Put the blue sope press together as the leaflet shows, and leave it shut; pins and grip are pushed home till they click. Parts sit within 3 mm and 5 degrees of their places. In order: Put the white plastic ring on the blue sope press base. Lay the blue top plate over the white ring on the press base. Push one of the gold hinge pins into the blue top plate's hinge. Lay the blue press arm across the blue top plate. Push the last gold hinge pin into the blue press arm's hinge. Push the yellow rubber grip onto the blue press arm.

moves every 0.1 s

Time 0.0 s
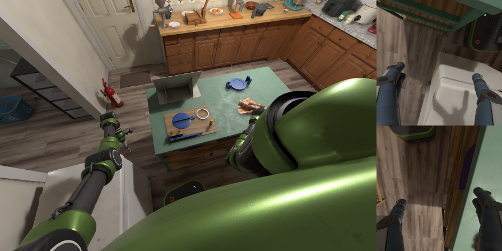C560 R619716344500600500457500590126t500425646i512574647m488574647e561652289 L390715336500600500543500410126t500575645i512426647m488426647e417629279

R500499499 L500499498
R496505507503503499500 L496500502503499502500
R491513521508508497500 L491503509508498505500
R483521539513516495500 L485504515513496509500
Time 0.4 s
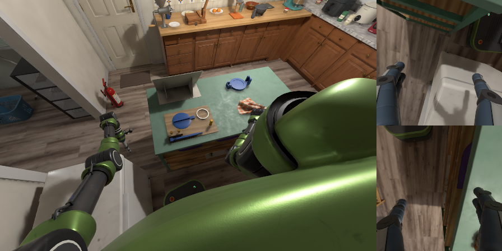C560 R618718347502600504460497592126t500425646i512574647m488574647e561652290 L388716338497600504544505411126t500575645i512426647m488426647e417630278

R475524555517524494500 L480504519517495511500
R467522563517531496500 L477498516520494513500
R461517566516535499500 L476488510522493514500
R457510565513538502500 L477477498522493514500
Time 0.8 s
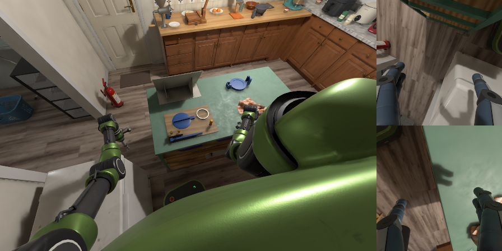C560 R608725367510598519490482598126t500425646i512574647m488574647e562650296 L381715343483596523548529417126t500575645i512426647m488426647e420636271

R454503562511539504500 L478465487522493514500
R451497559509540506500 L478456475522494514500
R448492555507540507500 L479448466522494514500
R446489552506540508500 L480443459521494514500
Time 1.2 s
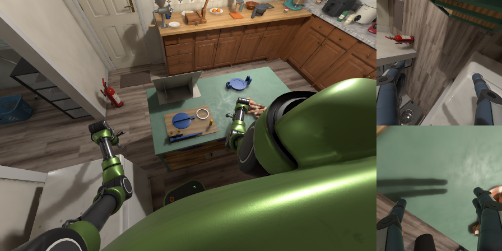C560 R594725386514596523532473591126t500425646i512574647m488574647e562645309 L374702337468584543547553430126t500575645i512426647m488426647e426648253

R444486548504540509500 L481440455520494513500
R442484544503540510500 L483440454518495513500
R439483541502541510500 L484441455517495512500
R436483536501541510500 L486445458515496510500
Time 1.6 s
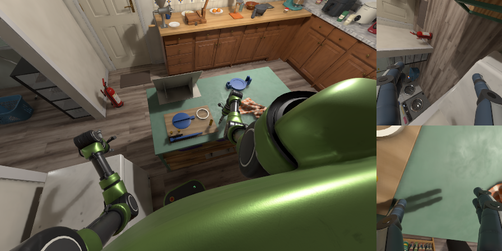C560 R576721400515597520569475568126t500425646i512574647m488574647e560639319 L369683324455570556542572445126t500575645i512426647m488426647e434654236

R434483532500540510500 L488451462513496509500
R432484526499540510500 L490459468510497507500
R431485521499540510500 L492467474508497506500
R432486516498540510500 L494476482506498504500
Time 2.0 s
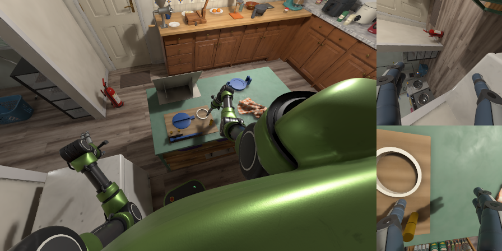C560 R556716408513598512593484533126t500425646i512574647m488574647e554637324 L366670315448560561538580454126t500575645i512426647m488426647e439656228

R434488513497540510500 L497486489
R440490509497539510500
R448493506496538510500 L500498497
R460496504496535510500
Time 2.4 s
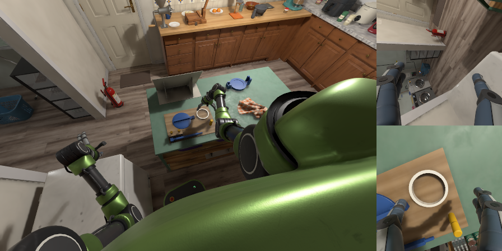C560 R538714411507600504600494493126t500425646i512574647m488574647e548638323 L365668313447557562537582456126t500575645i512426647m488426647e440656226

R472498502496531509500
R483504500497524506500
R491512499498515504500
R496514499
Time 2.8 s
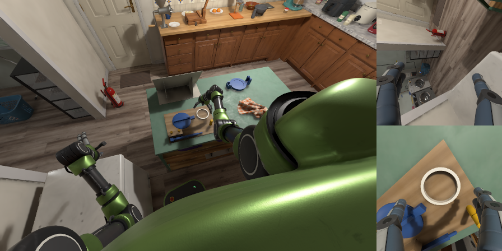C560 R532716412501600500595499469126t500425646i512574647m488574647e547639322 L365668313447557562537582456126t500575645i512426647m488426647e440656226

R499510499500503501500
hold
hold
hold
hold
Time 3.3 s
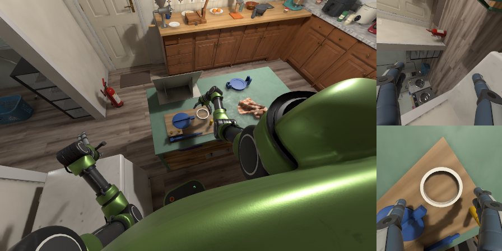C560 R532718412500600500594500467126t500425646i512574647m488574647e547638322 L365668313447557562537582456126t500575645i512426647m488426647e440656226

hold
hold
L500499498
R500498498
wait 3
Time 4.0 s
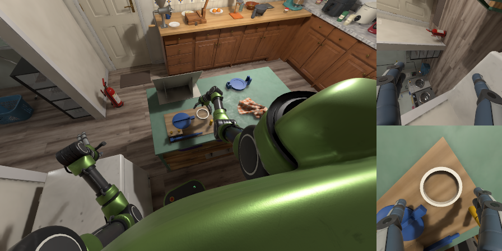C560 R532717411500600500594500467126t500425646i512574647m488574647e547639322 L365668313447557562537582456126t500575645i512426647m488426647e440656226

R500500499
R502506499
R504514499
R504520499
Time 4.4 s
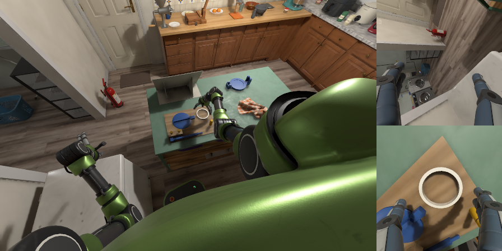C560 R532719411500600500594500467126t500425646i512574647m488574647e547638323 L365668313447557562537582456126t500575645i512426647m488426647e440656226

R503523499
R502522499
R501520499
R501517498
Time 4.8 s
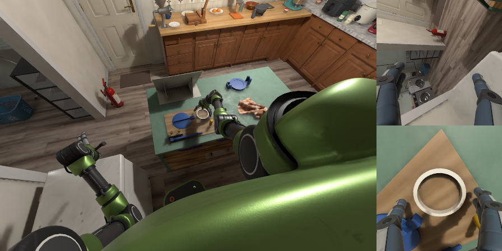C560 R533727411500600500594500467126t500425646i512574647m488574647e547635327 L365668313447557562537582456126t500575645i512426647m488426647e440656226

R500512499
R500508498
hold
hold
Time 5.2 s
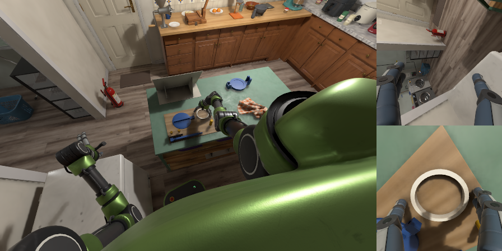C560 R533730412500600500594500467126t500425646i512574647m488574647e547632330 L365668313447557562537582456126t500575645i512426647m488426647e440656226

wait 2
Rt500504500i500496500m500496500
Rt500505500i500495500m500495500
Rt500505500
Rt500504500i500496500m500496500
Rt500504500i500496500m500496500
Rt500504500i500496500m500496500
Rt500504500i500496500m500496500
Rt500504500i500496500m500496500
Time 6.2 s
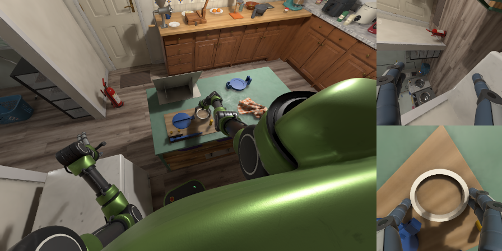C560 R533730411500600500594500467111t500435646i512564647m488564647e547632330 L365668313447557562537582456126t500575645i512426647m488426647e440656226

Rt500504500i500496500m500496500
Rt500499500i500501500m500496500
Rt500503500i500499500m500499500
Rt500510502i500493501m500494501
Rt500518502i500487502m500489502
Rt500518502i500486502m500487502
Rt500518502i500485502m500485502
Rt500517501
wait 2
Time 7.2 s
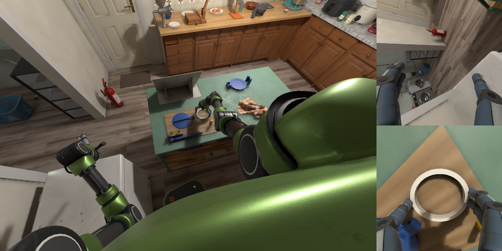C560 R533730411500600500594500467104t500439646i512561647m488561647e547632330 L365668313447557562537582456126t500575645i512426647m488426647e440656226

R500488499
R499477499
R495467496500498500500
R488462492500496500500
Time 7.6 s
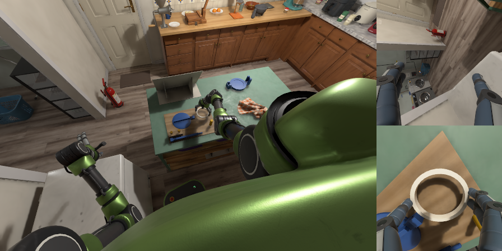C560 R532724411500600500595500468104t500439646i512561647m488561647e547636326 L365668313447557562537582456126t500575645i512426647m488426647e440656226

R475462484500494500500
R463464477500492500500
R452468471500491500500
R445471467499490500500
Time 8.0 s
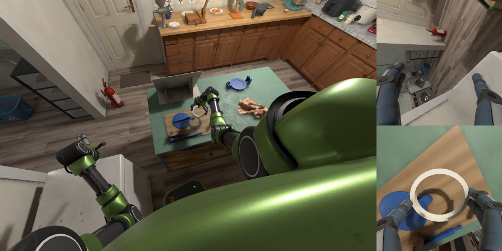C560 R521713405500600500597500476104t500439646i512561647m488561647e544642316 L365668313447557562537582456126t500575645i512426647m488426647e440656226

R441474464499490500500
R440476463499490500500
R440477462500490500500
R440477462500491500500
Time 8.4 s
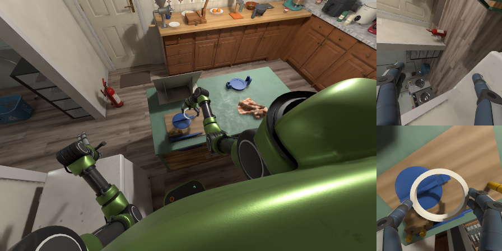C560 R503706394501600500599499486104t500439646i512561647m488561647e538647308 L365668313447557562537582456126t500575645i512426647m488426647e440656226

R440477461500491501500
R441478462500491501500
R444479464499491501500
R449481466499492500500
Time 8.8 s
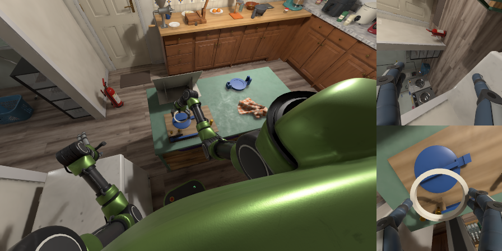C560 R487700384500600500600500495104t500439646i512561647m488561647e533649302 L365668313447557562537582456126t500575645i512426647m488426647e440656226

R455483470499493500500
R461485473500495500500
R469487478500496501500
R476490482500497501500
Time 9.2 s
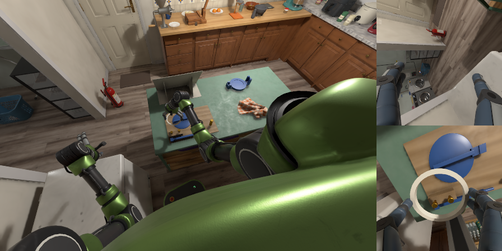C560 R473695375501600500600499501104t500439646i512561647m488561647e530649299 L365668313447558562537582456126t500575645i512426647m488426647e440656226

R485493488
R492496493500498500500
hold
hold
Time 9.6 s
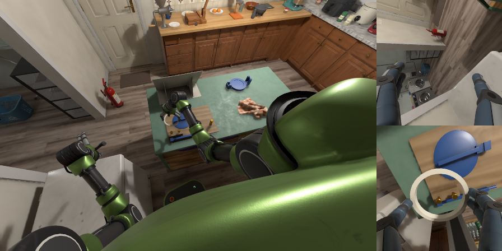C560 R470694373501600500600499503104t500439646i512561647m488561647e529649298 L365668313447557562537582456126t500575645i512426647m488426647e440656226

hold
hold
B499498500
B498493501
B496488502
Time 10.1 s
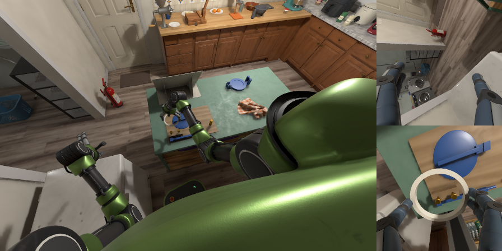C560 R470694373501600500600499504104t500439646i512561647m488561647e529649299 L366668313447558562538582456126t500575645i512426647m488426647e441656226

L503498499 B494483503
B491478503
B490472504
B488468505
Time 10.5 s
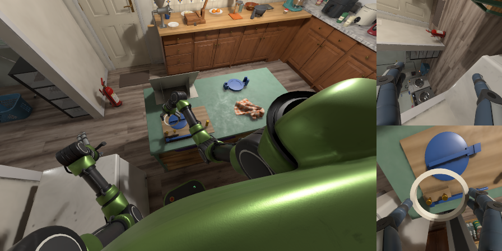C560 R470694373501600500600499503104t500439646i512561647m488561647e529649298 L366668313447558562538582456126t500575645i512426647m488426647e441656226

B487463506
B485459506
B484455507
B483451507
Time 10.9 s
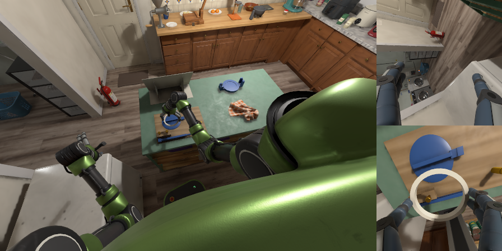C560 R470694373501600500600499503104t500439646i512561647m488561647e529649299 L365668313447558562538582456126t500575645i512426647m488426647e441656226

B482447508
B480443509
B478440509
B477437509
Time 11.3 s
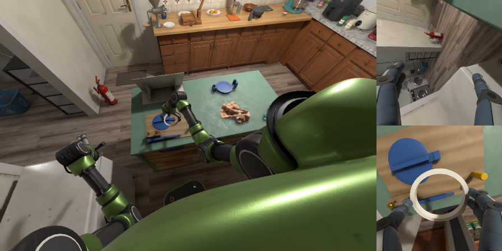C560 R470694373501600500600499503104t500439646i512561647m488561647e526649298 L365668313447558562538582456126t500575645i512426647m488426647e437656226

B477435510
B477433511
B476431511
B475429511
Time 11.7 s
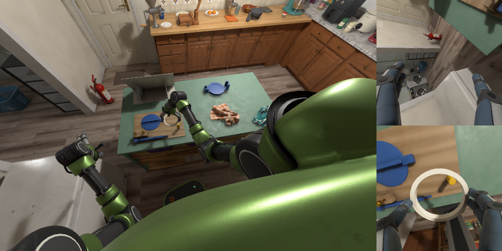C560 R470694373501600500600499504104t500439646i512561647m488561647e525649298 L365668313447558562538582456126t500575645i512426647m488426647e437656226

B474427511
B474426511
B474426511
B474426511
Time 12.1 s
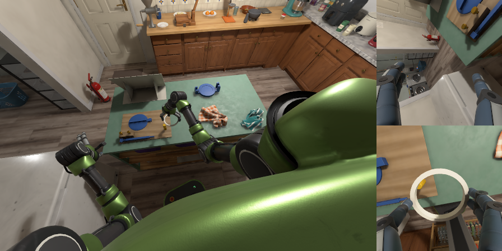C560 R470694373501600500600500504104t500439646i512561647m488561647e524649298 L365668313447557562537582456126t500575645i512426647m488426647e436656226

B473426511
B474426511
B474427511
B475429511
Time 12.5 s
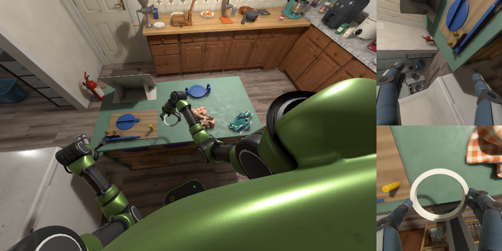C560 R470694373501600500600499504104t500439646i512561647m488561647e525649298 L365668313447557562537582456126t500575645i512426647m488426647e436656226

B475430511
B476432511
B477434510
B478437509
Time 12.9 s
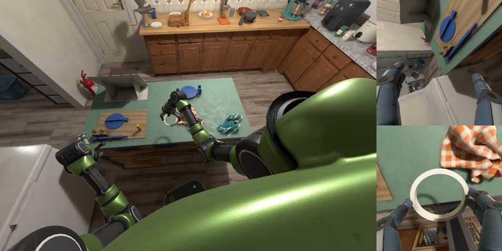C560 R469694373500600500600500504104t500439646i512561647m488561647e525649298 L365668313447557562537582456126t500575645i512426647m488426647e436656226

B479440509
B480443509
B481447508
B482451507
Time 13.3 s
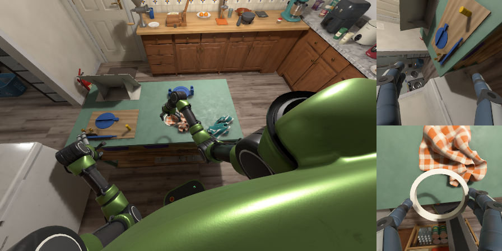C560 R469694373500600500600500504104t500439646i512561647m488561647e525649298 L365668313447557562537582456126t500575645i512426647m488426647e437656226

B483455507
B485458507
B487462506
B489467505
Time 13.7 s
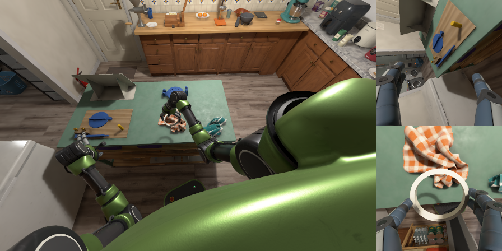C560 R469694373500600500600500504104t500439646i512561647m488561647e526649299 L365668313447557562537582456126t500575645i512426647m488426647e438656226

B490473504
B492478503
B493482503
B495487502
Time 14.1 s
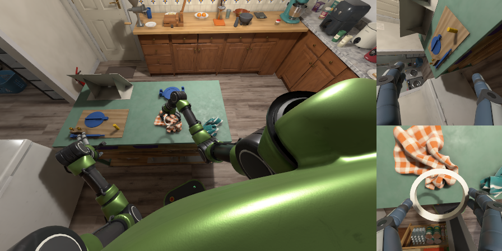C560 R469694373500600500600500504104t500439646i512561647m488561647e528649298 L365668313447557562537582456126t500575645i512426647m488426647e439656226

B497492501
B499497501
B499495503
B497490506
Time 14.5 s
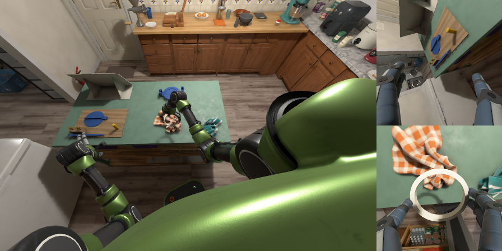C560 R470694373501600500600499504104t500439646i512561647m488561647e529649299 L365668313447558562538582456126t500575645i512426647m488426647e440656226

B495482509
B493474513
B491467516
B489460520
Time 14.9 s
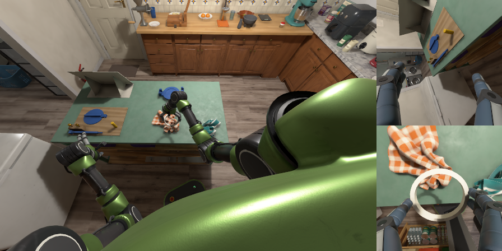C560 R471694373501600500600499503104t500439646i512561647m488561647e528649298 L366668313447558562538582456126t500575645i512426647m488426647e439656226

B487455523
B486449526
B485444529
B484440531
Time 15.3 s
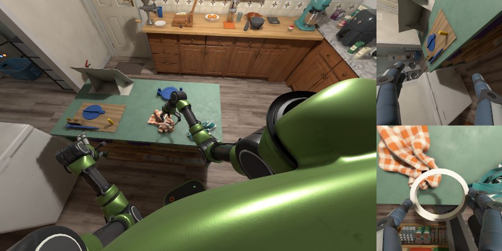C560 R470694373501600500600499503104t500439646i512561647m488561647e529649299 L365668313447558562538582456126t500575645i512426647m488426647e441656227

B483436533
B482432535
B481429536
B481428537
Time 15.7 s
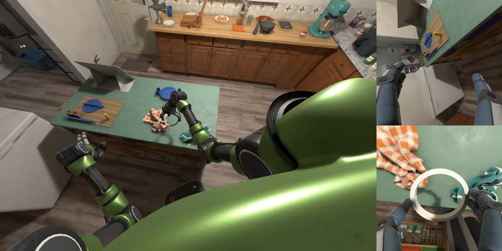C560 R470694373501600500600499503104t500439646i512561647m488561647e526649298 L365668313447557562537582456126t500575645i512426647m488426647e437656227

B481427537
B481427538
B481427537
B481428537
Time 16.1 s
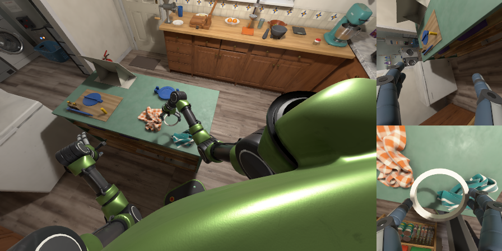C560 R470694373501600500600499504104t500439646i512561647m488561647e528649299 L365668313447557562537582456126t500575645i512426647m488426647e440656226

B481430536
B482432535
B483436533
B484440531
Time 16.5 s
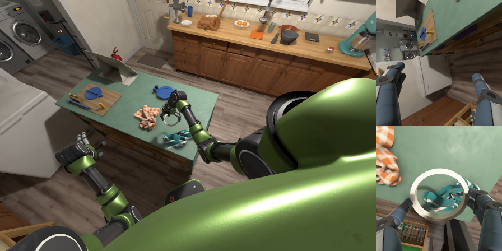C560 R469694373500600500600500504104t500439646i512561647m488561647e525649298 L365668313447557562537582456126t500575645i512426647m488426647e436656227

B485445528
B487449526
B488455523
B489461520
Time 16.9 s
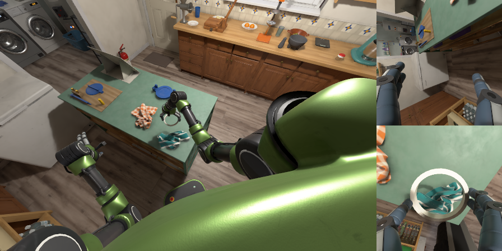C560 R469694373500600500600500504104t500439646i512561647m488561647e526649298 L365668313447557562537582456126t500575645i512426647m488426647e437656226

B491468516
B493475513
B495482509
B496490506
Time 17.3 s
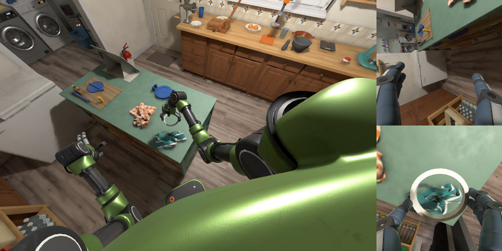C560 R469694373500600500600500504104t500439646i512561647m488561647e527649298 L365668313447557562537582456126t500575645i512426647m488426647e438656226

B499496503
B500496502
B502492503
B502487505
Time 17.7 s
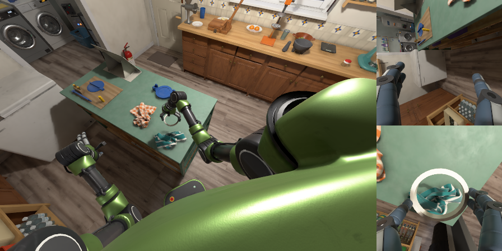C560 R470694374501600500600499503104t500439646i512561647m488561647e530649299 L366668314447558562538582457126t500575645i512426647m488426647e441656227

B504481508
B504475510
B506470513
B506466514
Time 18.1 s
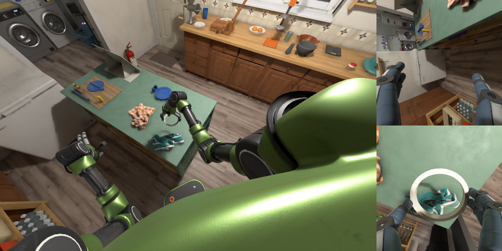C560 R470694373501600500600499503104t500439646i512561647m488561647e528649298 L365668313447557562537582456126t500575645i512426647m488426647e439656226

B508462517
B508457519
B509453521
B510449522
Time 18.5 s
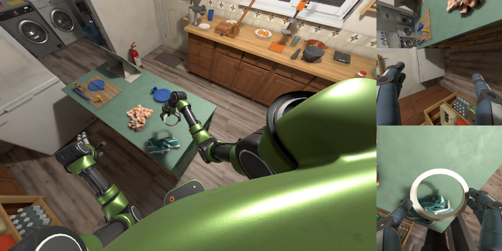C560 R470694373501600500600499503104t500439646i512561647m488561647e528649297 L365668313447558562538582456126t500575645i512426647m488426647e439656226

B511445523
B512441525
Rt500518502i500486501 B512438527
B513435528
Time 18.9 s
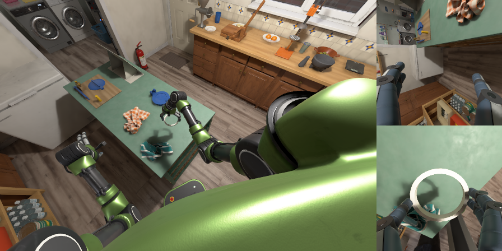C560 R470694373501600500600499503104t500439646i512562647m488561647e526649297 L365668313447558562537582456126t500575645i512426647m488426647e437656225

B514433529
B514431530
B514429531
B515427531
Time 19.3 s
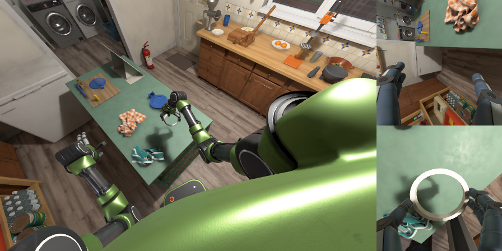C560 R470694373501600500600499504104t500440646i512562647m488561647e526649296 L365668313447558562537582456126t500575645i512426647m488426647e437656225

B516426532
B515425532
B515425533
B516425532
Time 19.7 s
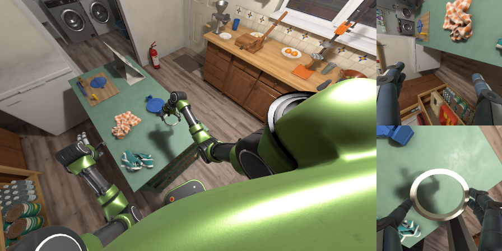C560 R470694373501600500600499504104t500440646i512562646m488561647e526649296 L365668313447557562537582456126t500575645i512426647m488426647e437656225

B516425532
B515426532
B515427532
B515429531
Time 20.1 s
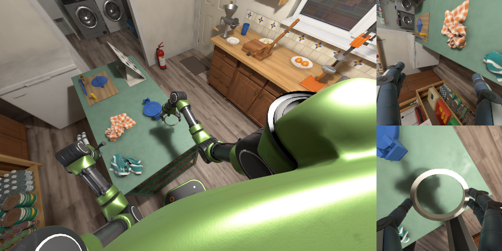C560 R470694373501600500600499504104t500440646i512562646m488561647e528649299 L365668313447557562537582456126t500575645i512426647m488426647e440656226

B514431530
B513433529
B513435528
B512438526
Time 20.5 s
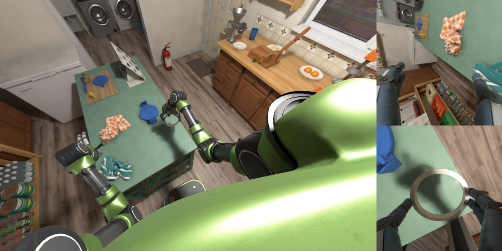C560 R470694373500600500600500504104t500440646i512562646m488561647e528649299 L365668313447557562537582456126t500575645i512426647m488426647e440656226

B511442525
B511446524
B511449522
B509453520
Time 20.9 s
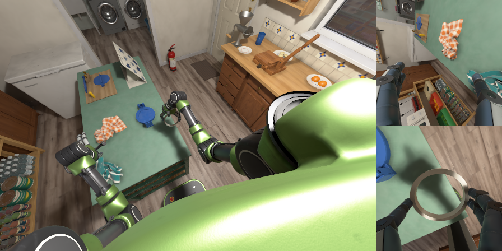C560 R470694373500600500600500504104t500440646i512562646m488561647e526649297 L365668313447557562537582456126t500575645i512426647m488426647e438656225

B508457518
B507462517
B507466515
B505471512
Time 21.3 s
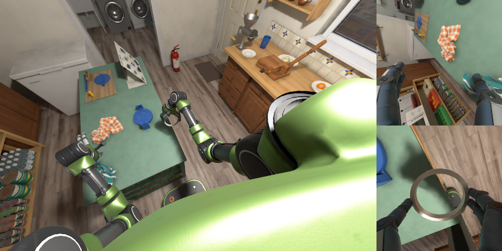C560 R469694373500600500600500504104t500440646i512562646m488561647e527649297 L365668313447557562537582456126t500575645i512426647m488426647e438656225

B504476510
B503482508
B503487506
B502492503
